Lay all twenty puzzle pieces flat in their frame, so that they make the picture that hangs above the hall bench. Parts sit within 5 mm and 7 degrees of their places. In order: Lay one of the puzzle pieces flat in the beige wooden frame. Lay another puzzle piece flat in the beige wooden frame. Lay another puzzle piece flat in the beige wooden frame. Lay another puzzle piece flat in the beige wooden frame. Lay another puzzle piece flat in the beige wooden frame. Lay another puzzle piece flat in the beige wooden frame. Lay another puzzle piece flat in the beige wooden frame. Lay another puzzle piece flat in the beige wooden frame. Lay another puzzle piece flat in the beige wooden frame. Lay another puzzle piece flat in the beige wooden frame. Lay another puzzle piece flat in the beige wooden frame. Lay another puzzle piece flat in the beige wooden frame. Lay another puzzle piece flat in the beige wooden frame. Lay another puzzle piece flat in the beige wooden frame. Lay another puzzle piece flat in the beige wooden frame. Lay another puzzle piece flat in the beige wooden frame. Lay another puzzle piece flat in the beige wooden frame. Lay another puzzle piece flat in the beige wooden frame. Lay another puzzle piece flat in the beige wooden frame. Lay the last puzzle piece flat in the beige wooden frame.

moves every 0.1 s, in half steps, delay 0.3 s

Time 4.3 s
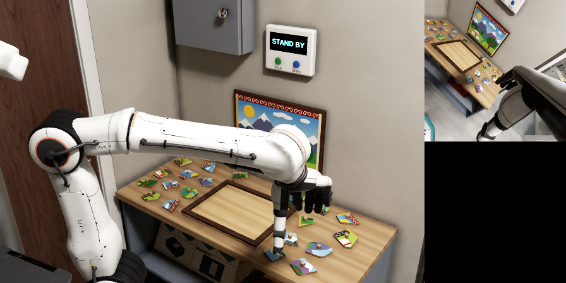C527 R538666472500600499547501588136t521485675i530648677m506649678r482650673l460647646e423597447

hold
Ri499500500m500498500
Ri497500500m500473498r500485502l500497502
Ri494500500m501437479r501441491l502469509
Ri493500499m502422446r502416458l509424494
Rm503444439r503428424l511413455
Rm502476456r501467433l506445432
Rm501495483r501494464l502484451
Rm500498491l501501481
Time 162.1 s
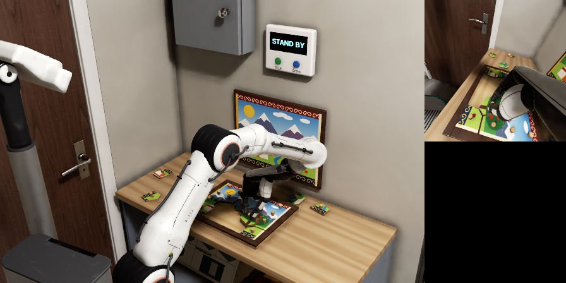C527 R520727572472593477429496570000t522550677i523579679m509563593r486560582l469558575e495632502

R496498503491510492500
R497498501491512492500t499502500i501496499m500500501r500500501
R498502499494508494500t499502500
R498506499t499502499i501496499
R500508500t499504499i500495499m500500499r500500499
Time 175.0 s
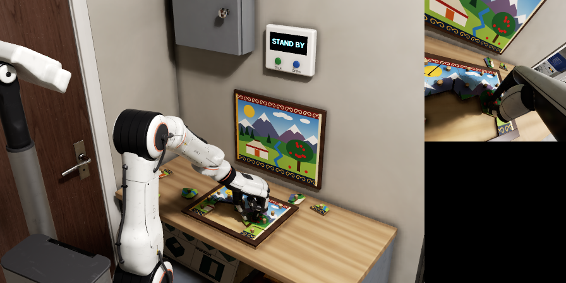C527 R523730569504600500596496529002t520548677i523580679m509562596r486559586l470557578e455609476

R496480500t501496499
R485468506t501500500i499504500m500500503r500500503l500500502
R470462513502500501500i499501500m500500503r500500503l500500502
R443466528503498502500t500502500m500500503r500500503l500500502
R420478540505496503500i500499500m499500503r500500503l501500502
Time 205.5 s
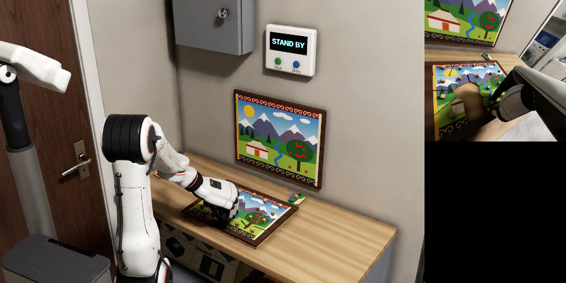C527 R499729568503598520600496505002t521549677i523582679m509563595r486559585l470557578e450607468

R513468505503502499500t500499500m500498505r500499506l500500502
R529460514m500500503r500500503l500500502
R555468524504502500500m499501503r500500503l500500502
R579478535506504501500l500500502
R589486541506504501500l501500502
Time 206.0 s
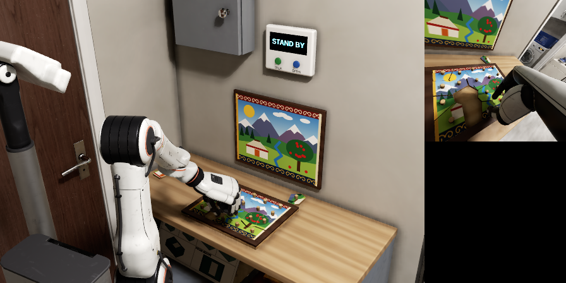C527 R502723570503598521600496504009t521544677i522589678m509561603r486557592l469556581e450607466

R592488545507504499500i500499500m500500501l501500502
R590492544508506498500
R589494541508506498500m500500501l500499502
R589498538508504498500
R589502538509504496500
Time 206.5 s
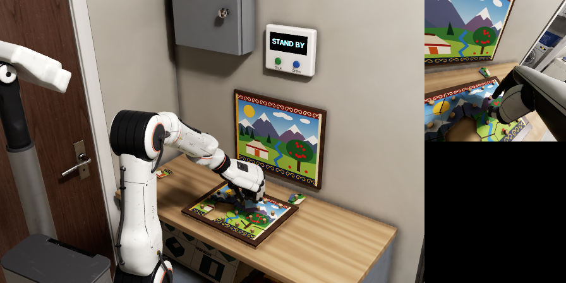C527 R525719582502597526600497500010t521544677i522589678m509562605r486557594l470556583e456609477

R588508540509506496500
R588510540508506498500
R586510539508504498500
R587510537509504496500
R568512529506504497500
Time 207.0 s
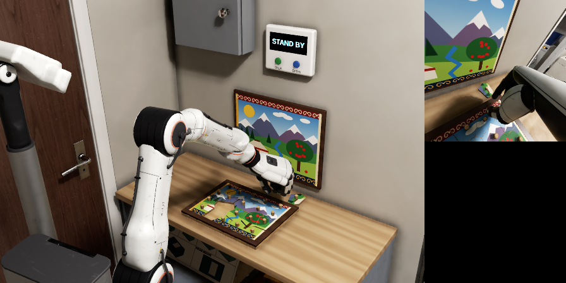C527 R550721593503595532600498496010t521544677i522589678m509562605r486557594l469555585e467614491

R547514519506504497500
R523514508
R505516503
R498510499
hold
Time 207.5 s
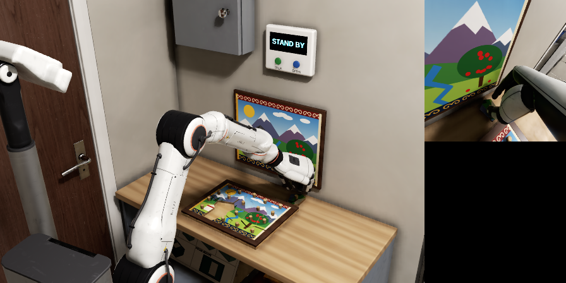C527 R565724600505593536600497494010t521544677i522589678m509562605r486557594l469555585e475620499

hold
R498498499
hold
hold
R497498498
hold
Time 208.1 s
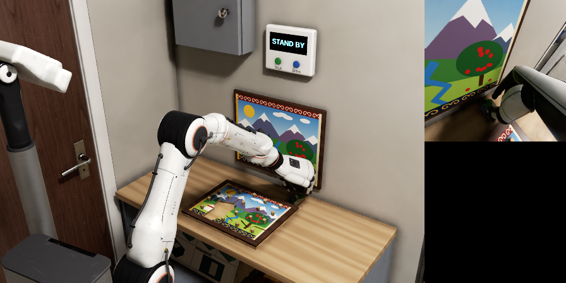C527 R566726601506593536600496493010t521544677i522589678m509562605r486557594l469555585e476621500

hold
hold
R499514497
R499530497t500504500i500497500
R499532497t500506500i500495500
R501522498t500506500i500495500
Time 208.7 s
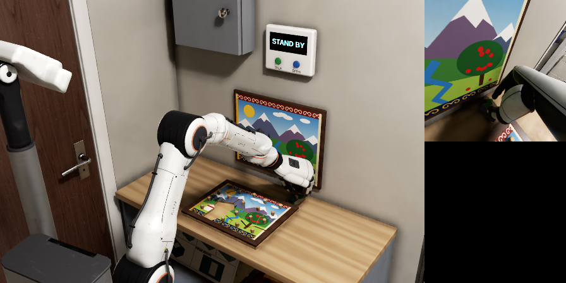C527 R565727601506593536600496493010t521544677i522589678m509562605r486557594l469555585e476621500

R499514497t500506500i500495500
R499506497t500505500i501495500
Rt500505500i501495500
Rt499502499i500498499
Rt500505498i501495498m500500499r499500499l501501499
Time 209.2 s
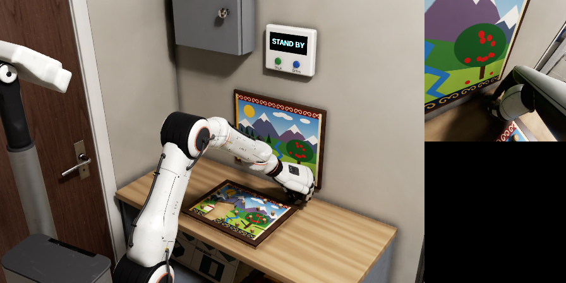C527 R565732601506593537600496493000t522551677i522582679m509562605r486557594l469555585e477623502

Rt500507497i501493497m500499495r500500496l501501496
Ri501493498
Rm500500495r500500496l501501496
R499500497m500500495r500500496l501501496
R499496497r500500496
R501492498m500500496r500501496l500501497
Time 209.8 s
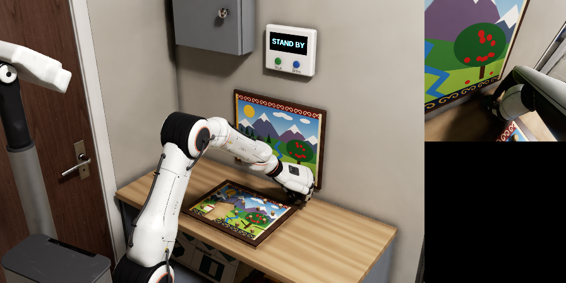C527 R565733600506593537600496493000t522552676i523581678m509561601r486557590l470556581e477623502

R498484499t500506499i501495499m500500496r499501496l500501497
R497474498500502500500t500504499i500497499m500501497
R490466497500506500500m500501499r499501499l500499500
R469460494500520500500m500500501r500501501
R443458491500538500500l501499502
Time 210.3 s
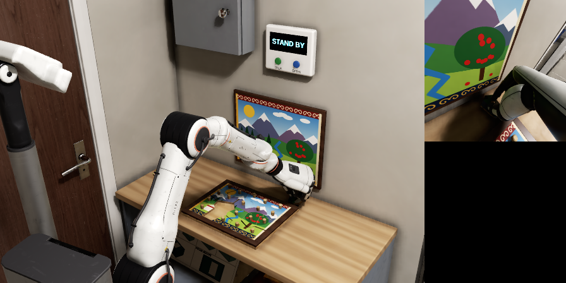C527 R565730600506593536600496493000t522552677i523581678m509562594r486558584l470558576e476622501

R419460489498552499500
R403462489497560501500t500505499i501495499m500500501
R396472490499564502500t500506499m500501500
R396486490497564501500t500506498i501494498m500500499r500501499l500501499
R398498489496564503500t501507498i501493498m500501497r500501498l500501498
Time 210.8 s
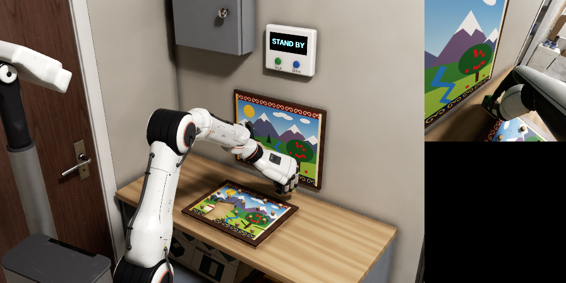C527 R549719597520593532590496456000t522552677i523581678m509562596r486559585l470557577e466620502

R398502489498564503500r500501497
R398508489499564502500m500500497l500501498
R400512490499564502500m500500498
R405518490498564503500
R409522490498562503500
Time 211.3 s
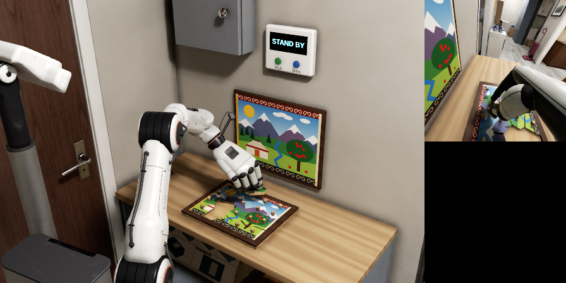C527 R520717593535592516549497413000t522552677i523581678m509563593r486560583l469558575e459628516

R428528494498550503500
R450532495499538502500
R476530494499520502500
R494522494501506503500
R500512496
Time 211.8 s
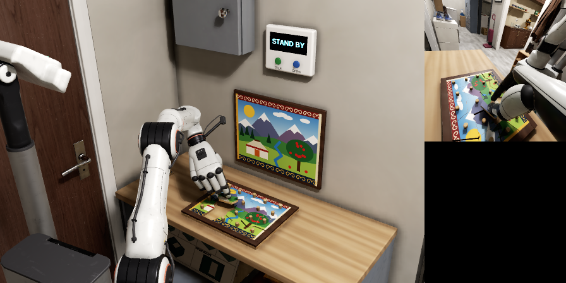C527 R498723591538593496500496400000t522552677i523581678m509563592r486560582l469559574e457641530

hold
R501498498t501506498i501495498
Rt500505499i500496499m500499502r499500501l501499501
Rm500499503r500499502l501499502
Rm500499503r500499503
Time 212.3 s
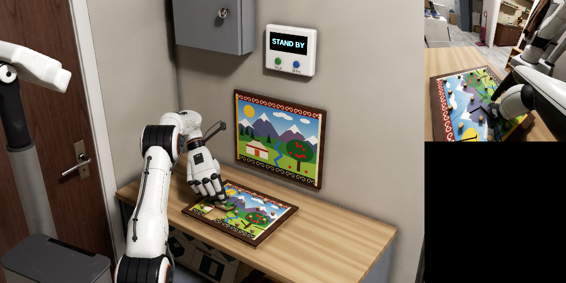C527 R497727591537593496498496400000t522552677i523581678m509563592r486560582l469559574e458642531

R502498497m500500503l501499502
hold
R502498497
R502498497
hold
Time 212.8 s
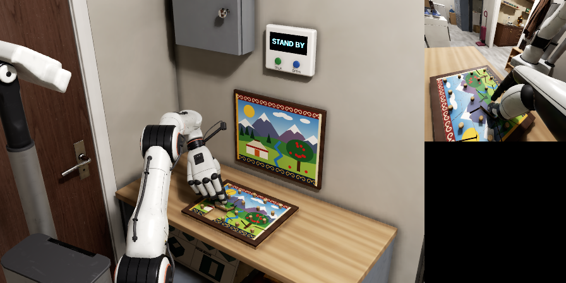C527 R497727591537593496498496400000t522552677i522581679m509562596r486559585l470557577e458642530

hold
R499498497
R497500496
R497504496
R499506497
R501508498
R501508498
R501504498
